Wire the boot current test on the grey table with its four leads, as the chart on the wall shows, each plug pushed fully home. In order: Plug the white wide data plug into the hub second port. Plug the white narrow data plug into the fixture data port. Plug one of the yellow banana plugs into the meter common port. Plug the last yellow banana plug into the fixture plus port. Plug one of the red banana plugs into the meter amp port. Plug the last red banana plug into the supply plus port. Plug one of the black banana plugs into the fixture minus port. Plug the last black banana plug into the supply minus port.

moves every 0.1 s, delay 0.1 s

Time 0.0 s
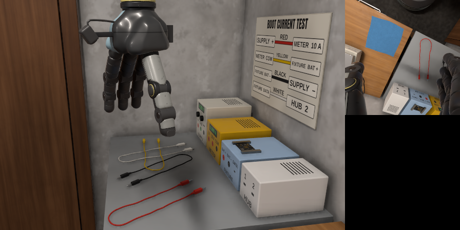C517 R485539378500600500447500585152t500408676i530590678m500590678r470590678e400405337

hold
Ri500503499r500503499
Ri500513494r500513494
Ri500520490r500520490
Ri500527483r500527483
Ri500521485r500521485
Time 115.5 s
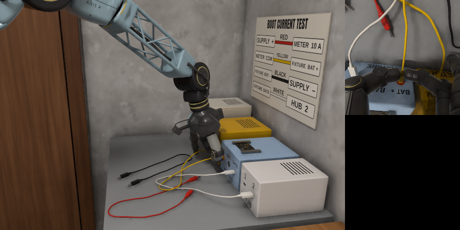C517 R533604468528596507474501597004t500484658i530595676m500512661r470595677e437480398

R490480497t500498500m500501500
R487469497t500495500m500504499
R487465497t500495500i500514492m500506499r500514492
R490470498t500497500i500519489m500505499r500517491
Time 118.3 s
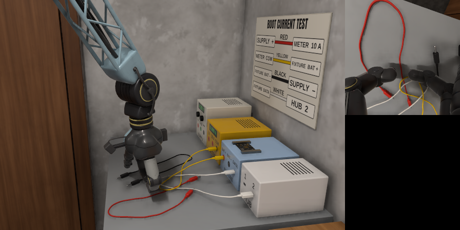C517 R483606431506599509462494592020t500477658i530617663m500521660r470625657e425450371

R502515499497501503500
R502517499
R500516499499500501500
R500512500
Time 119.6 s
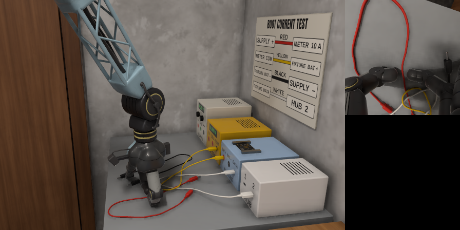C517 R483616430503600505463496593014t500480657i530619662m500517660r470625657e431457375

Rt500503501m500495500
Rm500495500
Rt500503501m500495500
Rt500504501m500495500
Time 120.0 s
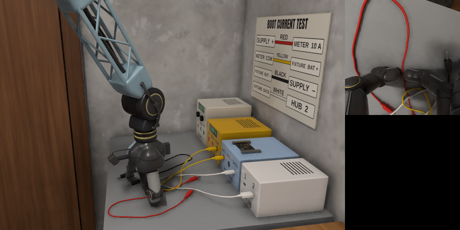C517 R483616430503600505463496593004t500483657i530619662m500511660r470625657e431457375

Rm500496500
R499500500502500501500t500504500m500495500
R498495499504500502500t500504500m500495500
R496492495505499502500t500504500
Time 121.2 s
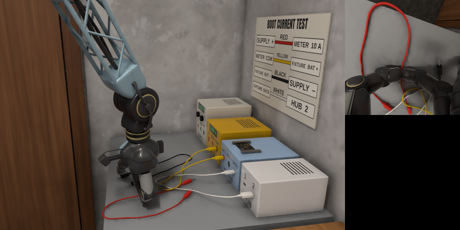C517 R478612427500599516460485591000t500489659i530616664m500506662r470614666e432452362

Ri500494504r500496503
R498500497i500494504r500499501
R494499493501499500500i500492505r500501499
R490499489
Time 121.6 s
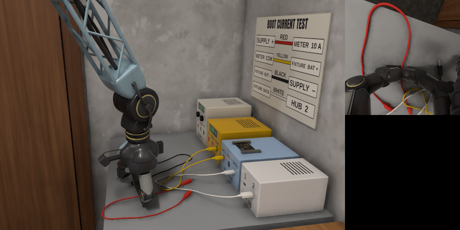C517 R478612426500599516460485590000t500489659i530609669m500506662r470608670e431452362

R488499485500499500500i500495503
R487500485500498501500i500496502r500496502
R485500484501498501500r500494503
R485500483i500497501r500494503
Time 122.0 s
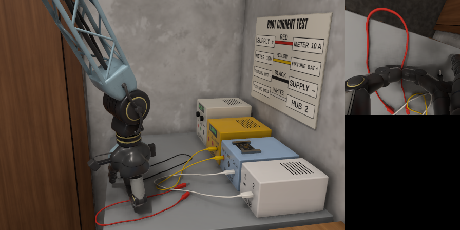C517 R472612420499598517458484589000t500489659i530602673m500506662r470606671e430450358

R484499484500498500500i500497501r500494503
R485499484500498500500i500496502r500494503
R486499484500498501500i500496502r500494503
R486499484i500496502
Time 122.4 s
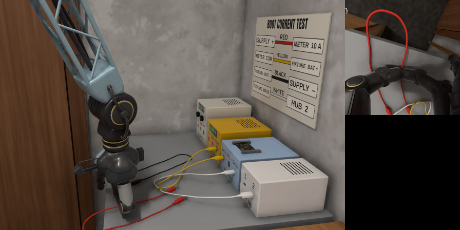C517 R466611413499598518456483588000t500489659i530598675m500506662r470599675e427446353

R486499485501499500500r500497501
R487499487501499500500
R489499489500499501500
R493500493
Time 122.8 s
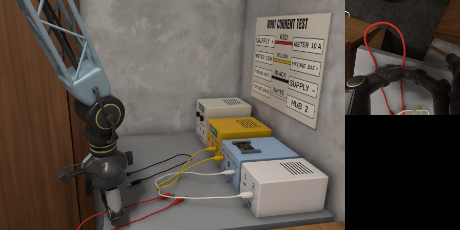C517 R460611406498598519454482587000t500489659i530595677m500506662r470595676e425443347

hold
hold
hold
hold
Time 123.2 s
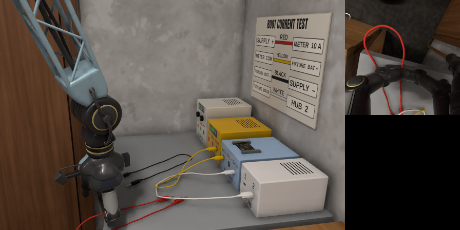C517 R459611406497598519454482587000t500489659i530595677m500506662r470595676e425443347

hold
hold
R500502501499499499500
R500504501
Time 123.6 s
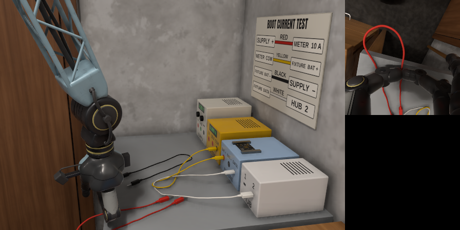C517 R459611406498598518454483587000t500489659i530595677m500506662r470595676e425443348

R499506501499500499500
R500505500
R499503501
R500501500
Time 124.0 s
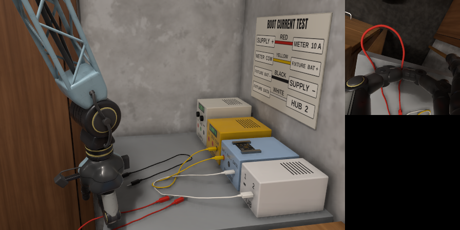C517 R459613406499599517453484587000t500489659i530595677m500506662r470595676e425444350

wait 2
Ri500500499
Rt500503497i500508496m500493494r500508496
Rt500496498i500517491m500504496r500520489
Rt500491499i500522487m500511498r500520488
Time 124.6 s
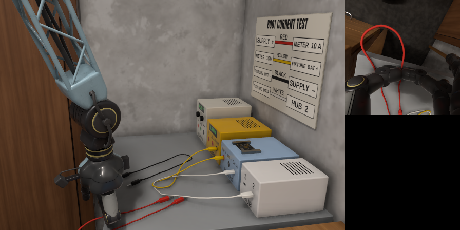C517 R459613406499599517454484587000t500489659i530596676m500506662r470596675e425444350

Rt500490500i500518488m500512499r500516489
Rt500493501i500514489m500509501r500514489
Rt500497500
Ri500505496
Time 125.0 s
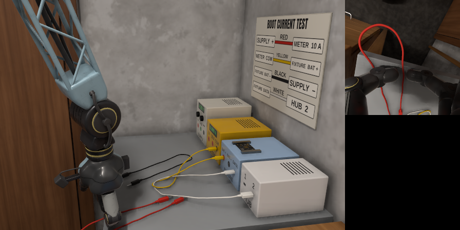C517 R459613406499599517454484587015t500480658i530621660m500518660r470622659e425444350

R500499500
R500492499
R501485500
R507480504500499498500
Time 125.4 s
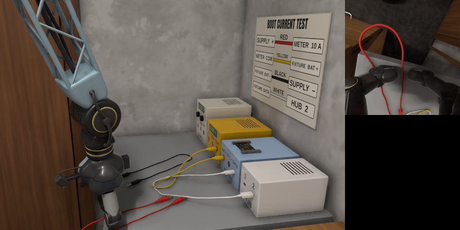C517 R459611406499599517454484587016t500479658i530625657m500519660r470625657e423442349

R516480509500499496500
R525488515501499494500
R532497519501499492500
R536501521501499491500
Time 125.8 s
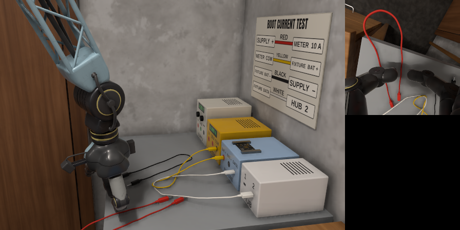C517 R467605410505598518451487586016t500479658i530625657m500519660r470625657e421441352

R536500522501498490500
R532499520501498491500
R529499518502498492500
R523499514502499493500
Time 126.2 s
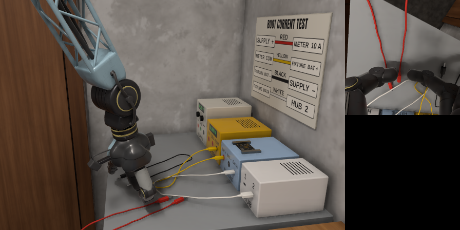C517 R482605419516597520448492585016t500479658i530625657m500519660r470625657e423444359

R517500510501500494500
R508500506
R503500502
hold
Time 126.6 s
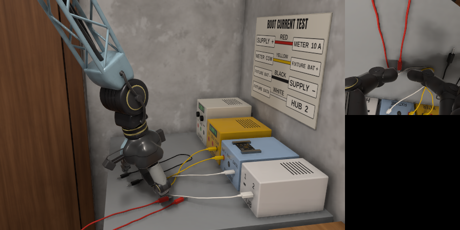C517 R488605423522595521447494585016t500479658i530625657m500519660r470625657e423445363

hold
R499507499500494500500
R500514498500489500500
R501519497500491500500
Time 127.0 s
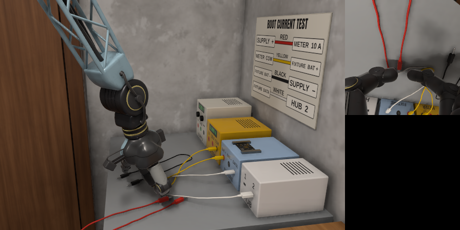C517 R488606423522595521444494583016t500479658i530625657m500519660r470625657e424446362

R500521499500494500500
R499518500
R501513499
R500506500
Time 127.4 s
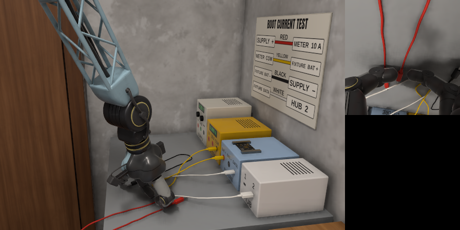C517 R488615422519595523436494577016t500479658i530625657m500519660r470625657e431452361

hold
hold
Rt500502501m500498500
Rt500505501m500495500
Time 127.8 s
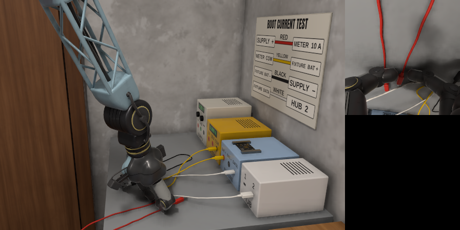C517 R488615422520595523436494577016t500479657i530625657m500519660r470625657e431452362

hold
Rt500504500m500495500
Rt500504500m500495500
Rm500495500
